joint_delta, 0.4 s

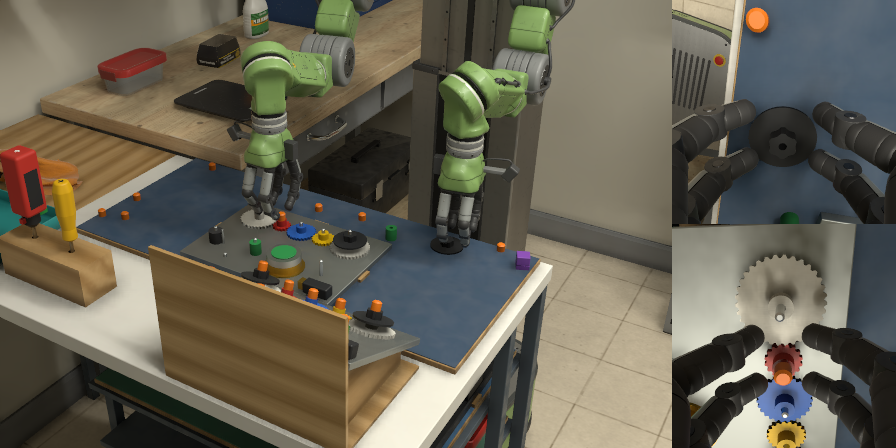R joints -20 12 23 78 121 147 -45, 510 -39 61, 0 0 -100, -99 -11 0, 24, tips 18 -20 147, 18 20 147, -18 20 146, -18 -20 147. L joints 11 -35 53 93 123 144 -50, 363 254 48, 0 0 -100, 95 31 0, 36, tips 18 26 146, 18 -26 146, -18 -26 146, -18 26 146. Torso joints 786. Base. Camera 1470 883 793, -67 -54 -50, -63 78 -1

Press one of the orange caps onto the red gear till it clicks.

R500504483497515478513501t500500500i500500500m500500500r500500500 L500500500500500500500499t500500500i500500500m500500500r500500500 B500500500
